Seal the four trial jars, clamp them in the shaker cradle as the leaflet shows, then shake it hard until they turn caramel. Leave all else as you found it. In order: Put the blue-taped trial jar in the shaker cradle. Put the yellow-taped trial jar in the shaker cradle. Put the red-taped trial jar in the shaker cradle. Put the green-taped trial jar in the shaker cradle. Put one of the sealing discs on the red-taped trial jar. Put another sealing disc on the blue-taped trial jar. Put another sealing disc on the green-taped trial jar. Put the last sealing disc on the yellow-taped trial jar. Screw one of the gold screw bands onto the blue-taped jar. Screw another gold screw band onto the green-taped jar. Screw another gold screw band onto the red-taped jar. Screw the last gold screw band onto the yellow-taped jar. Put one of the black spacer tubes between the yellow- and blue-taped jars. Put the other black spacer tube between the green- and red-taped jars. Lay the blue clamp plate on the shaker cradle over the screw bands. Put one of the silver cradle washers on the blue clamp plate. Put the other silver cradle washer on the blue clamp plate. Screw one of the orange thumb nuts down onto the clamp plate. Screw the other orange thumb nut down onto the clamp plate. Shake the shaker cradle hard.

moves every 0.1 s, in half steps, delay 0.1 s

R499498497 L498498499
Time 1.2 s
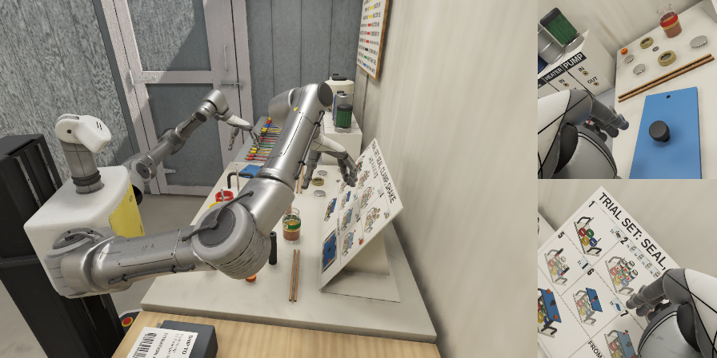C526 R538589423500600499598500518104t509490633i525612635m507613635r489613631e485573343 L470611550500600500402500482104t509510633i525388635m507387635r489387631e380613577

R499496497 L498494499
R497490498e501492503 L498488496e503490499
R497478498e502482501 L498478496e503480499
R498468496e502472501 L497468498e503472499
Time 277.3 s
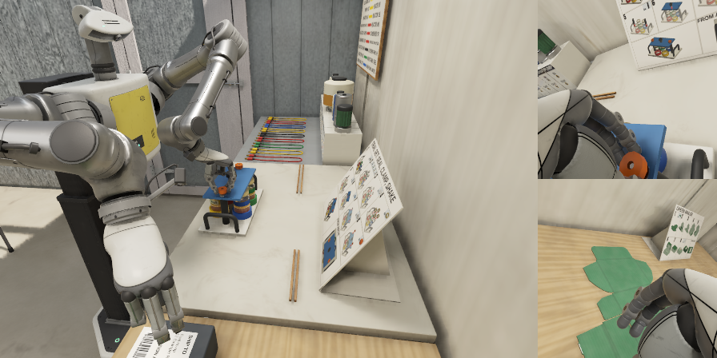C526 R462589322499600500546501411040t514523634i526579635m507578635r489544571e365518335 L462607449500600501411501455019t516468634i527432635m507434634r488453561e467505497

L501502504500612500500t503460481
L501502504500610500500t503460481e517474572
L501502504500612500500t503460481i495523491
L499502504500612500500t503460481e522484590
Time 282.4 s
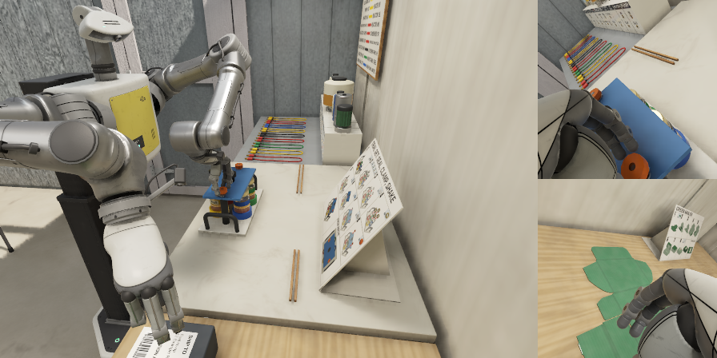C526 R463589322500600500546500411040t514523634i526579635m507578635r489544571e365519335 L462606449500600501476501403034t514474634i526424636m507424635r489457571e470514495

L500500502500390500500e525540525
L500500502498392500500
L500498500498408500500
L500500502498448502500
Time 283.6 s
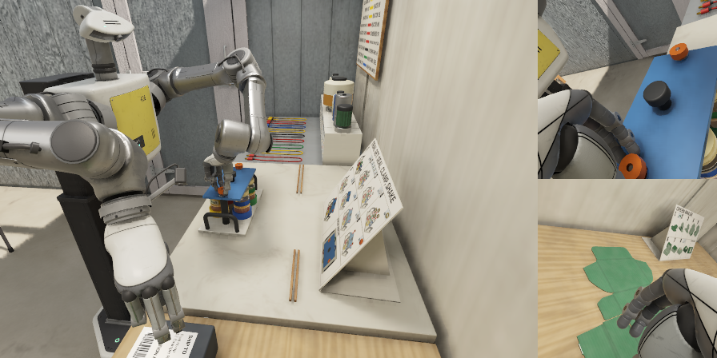C526 R463589322499600500546501411040t514523634i526579635m507578635r489544571e365518335 L462607450498600501562502422024t515470635i526431636m507430635r489457571e477525504

L496500502500582498500t501485495i499508497m500506497r500500499
L496500501500604500500t503468487i497515494m499512493r500500497
L496498501500610500500t506456479i496519491m499517490e469464460
L496498502500612498500t505458480m499518491r500500497
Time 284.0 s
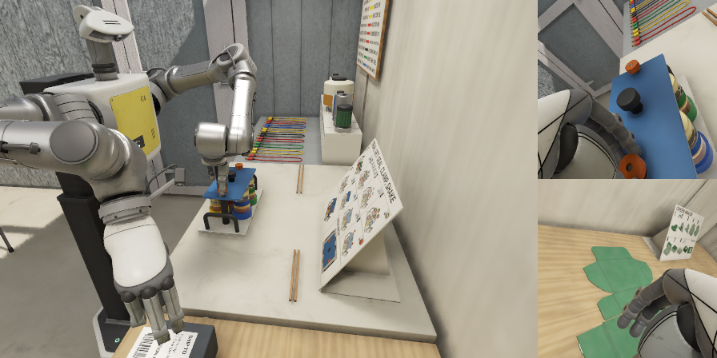C526 R463589322499600500546501411040t514523634i526579635m507578635r489544571e365518335 L463607449499600501510501400020t515469634i526433635m506432635r489457569e474521498

L495496505500610498500t505459480i497521491m499519491r500500497
L495496505502610498500t505459481r500500497
L497496504502610500500t505459481r500500497
L497496504500610500500t505459481r500499497e490454519
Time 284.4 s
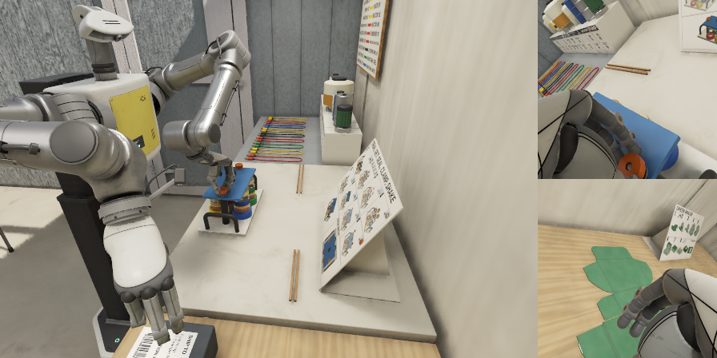C526 R463589322499600500546501411040t514523634i526579635m507578635r489544571e365518335 L462607449500600501436501423019t516468634i527434635m505432634r489457566e469512495

L497498504500610500500t505459481i495520492r500499497
L499496506500610498500t505460481r500499497
L499496506500610498500t504460481m501517492r500499498
L499498506500608500500t504461482
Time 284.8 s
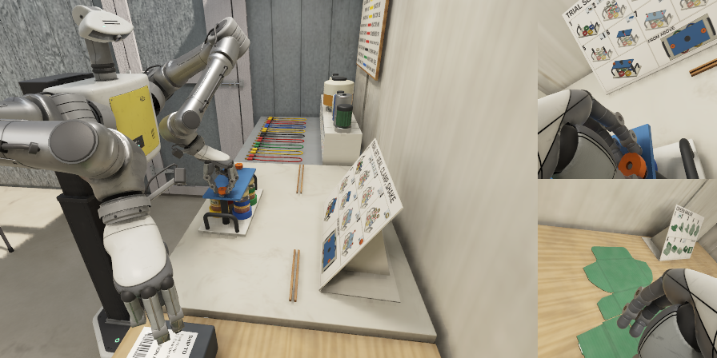C526 R462589322499600500546501411040t514523634i526579635m507578635r489544571e365518335 L462607449501600501400501491018t516467634i527433635m505433634r489456562e469503502

L501498504500610500500t504461482r500498499e519476582
L501498504498610500500t504462482
L501496504498610500500t504462483
L501498504500610500500t504462483e504476576
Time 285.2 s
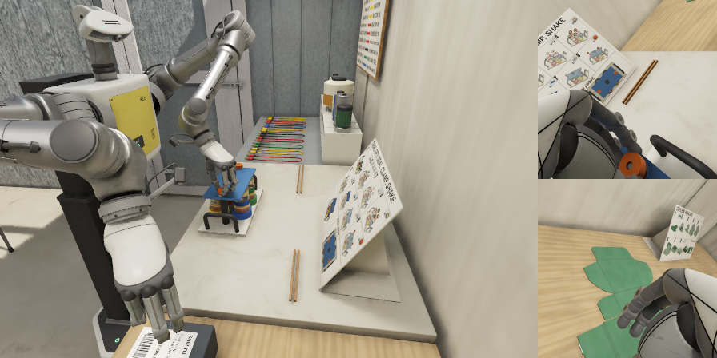C526 R463589322500600500546501411040t514523634i526579635m507578635r489544571e365518335 L461607449501600500417501556018t516467634i527433635m505433634r489454561e472498518

L499500504500610500500t504462483e480454533
L498500502498610500500t503463483m501516493
L500498500496610501500t503463483
L500498500498610500500t503463483e427450390
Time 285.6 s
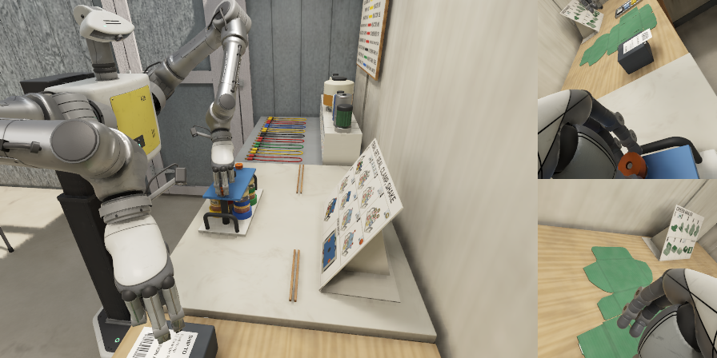C526 R463589322499600500546501411040t514523634i526579635m507578635r489544571e365518335 L461607449501600500481501598018t516467634i527433635m505433634r489453561e469489525

L498498502500610500500t503462483
L498498502502608502500t503462484
L498498502502608500500t503463484
L496498502502608500500t503463484e496536436
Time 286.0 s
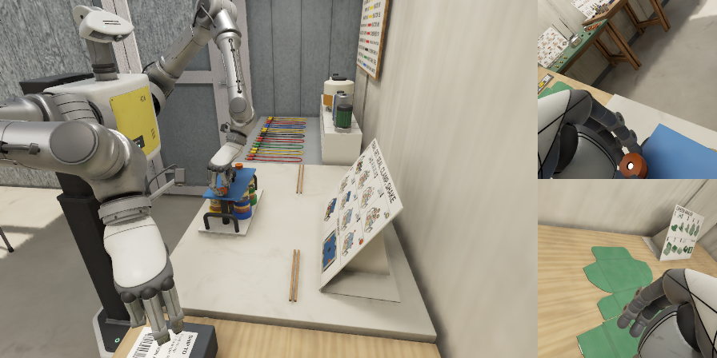C526 R463589322499600500546501411040t514523634i526579635m507578635r489544571e365519335 L462607450500600498556502583018t516468634i528434635m507433635r489453561e459484508

L496498502502602500500t503464485m499516493
L496498502502566500500t503465485
L496498502500526500500t503465485m500515493
Lt503465485
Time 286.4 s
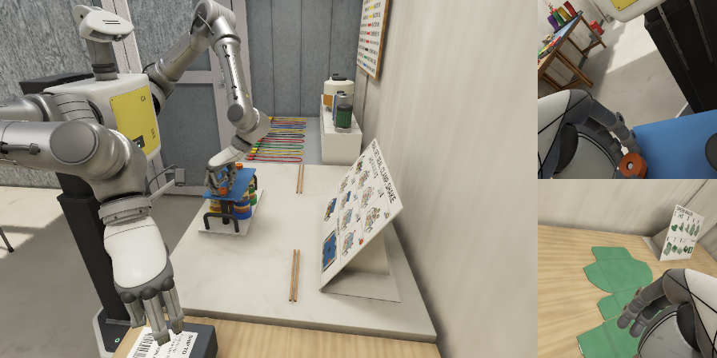C526 R463589322499600500546501411040t514523634i526579635m507578635r489544571e365518335 L462607450499600499595502531018t516467634i528433635m505433635r489453561e459490498

Lt503465485
Lt502473490i496515494m500511495
L496496502t500490498i498505499m500504499
L496494502t500501500i500499500m499500500
Lm500499500
